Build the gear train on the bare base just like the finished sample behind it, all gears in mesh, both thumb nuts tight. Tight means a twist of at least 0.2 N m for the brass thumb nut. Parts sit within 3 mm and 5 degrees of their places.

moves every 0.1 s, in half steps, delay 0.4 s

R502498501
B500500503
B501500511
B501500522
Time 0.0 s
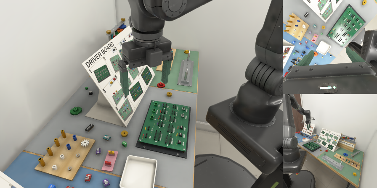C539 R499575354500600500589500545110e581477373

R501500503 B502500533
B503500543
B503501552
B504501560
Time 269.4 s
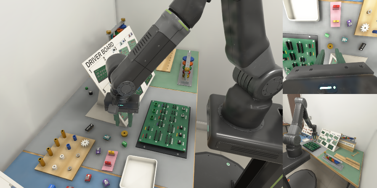C539 R481629367500600500401500511035e532494363

R504520502
R504512502
hold
hold
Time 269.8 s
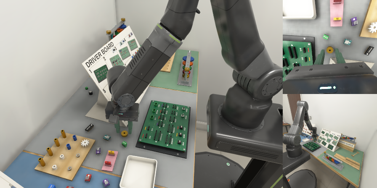C539 R480637367501600500401501511035e526499362

hold
hold
hold
R502498501500500500465
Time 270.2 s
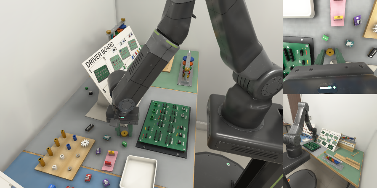C539 R480641367500600500401500511035e524501362

hold
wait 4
R502488501
R502470501
R502444501
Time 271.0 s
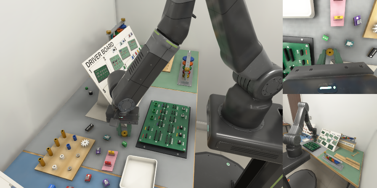C539 R480641367501600500401501511025e524501362

R504416502
R509406509
R515412522
R527428542
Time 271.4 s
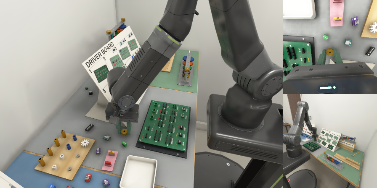C539 R480637367500600500401500511025e526499362

R543442567
R557458588
R565476602
R570490609
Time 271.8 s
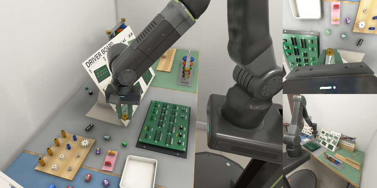C539 R482618370500600500401500511025e539489366

R572496614
R572498614
R573500613
R573500613503502499500
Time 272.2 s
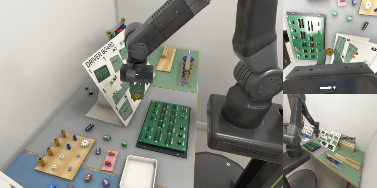C539 R496610393500600499401500511025e554481378

R572500614
R572500614
R572500614
R570500614
